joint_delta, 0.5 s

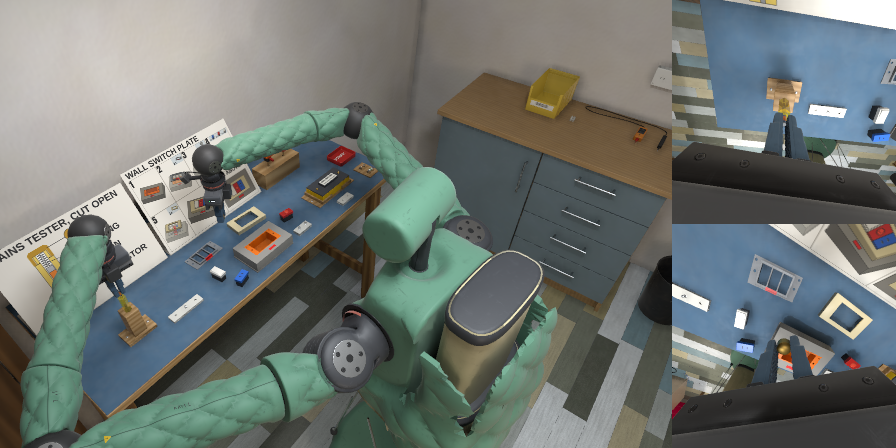R joints 102 19 -88 99 -78 94 -145, 707 110 993, 0 0 -100, 72 -69 0, 18. L joints 125 74 -112 113 103 -97 39, 650 474 1005, 0 0 -100, 0 -100 0, 6. Torso joints 505. Camera -307 646 1987, 51 -52 -69, -72 -70 0

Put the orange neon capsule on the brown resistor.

R500500500500500500500494 L495502499502496505500501
